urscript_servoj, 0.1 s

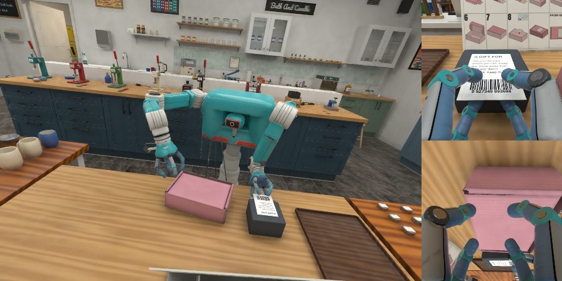R joints 85 45 -70 65 -75 76 83, 603 -174 949, 7 34 -94, -69 69 20, 54, tips 0 -34 123, 33 0 123, 0 33 123, -33 0 123. L joints 109 13 -147 115 -155 98 126, 525 194 878, 97 19 -12, 22 -68 70, 35, tips 0 25 123, 24 0 123, 0 -24 123, -24 0 123. Torso joints 394. Base. Camera 1190 99 1387, -89 -20 -41, -26 96 9
servoj([1.4916, 0.7892, -1.2286, 1.1391, -1.3119, 1.3306, 1.4400]) # right
rq_move(147) # right
set_thumb([0.000, -0.034, 0.123]) # right
set_index([0.033, 0.000, 0.123]) # right
set_middle([0.000, 0.033, 0.123]) # right
set_ring([-0.033, 0.000, 0.123]) # right
servoj([1.8945, 0.2319, -2.5619, 2.0021, -2.7019, 1.7145, 2.2077]) # left
rq_move(184) # left
set_thumb([0.000, 0.025, 0.123]) # left
set_index([0.024, 0.000, 0.123]) # left
set_middle([0.000, -0.024, 0.123]) # left
set_ring([-0.024, 0.000, 0.123]) # left
set_torso([0.394])
set_base([0.000, 0.000, 0.0000])

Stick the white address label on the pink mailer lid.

servoj([1.4892, 0.7871, -1.2297, 1.1363, -1.3123, 1.3300, 1.4381]) # right
set_index([0.034, 0.000, 0.123]) # right
set_ring([-0.034, 0.000, 0.123]) # right
servoj([1.8914, 0.2304, -2.5623, 2.0000, -2.7021, 1.7129, 2.2074]) # left
rq_move(194) # left
set_thumb([0.000, 0.020, 0.123]) # left
set_index([0.020, 0.000, 0.123]) # left
set_middle([0.000, -0.020, 0.123]) # left
set_ring([-0.020, 0.000, 0.123]) # left
